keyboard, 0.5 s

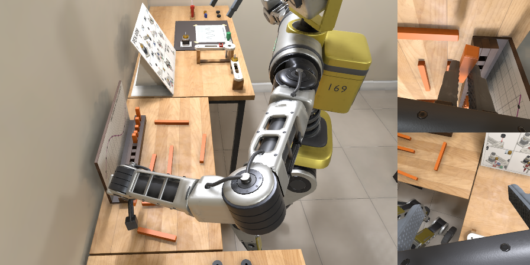R 85 392 1082, -51 82 -27, -47 -1 88, 110. L -175 674 463, -11 87 48, -99 -16 6, 13. Base. Camera 769, 0 69 72, 100 0 0

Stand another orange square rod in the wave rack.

L> d18 r17 w62 k12 e12 j10 x13
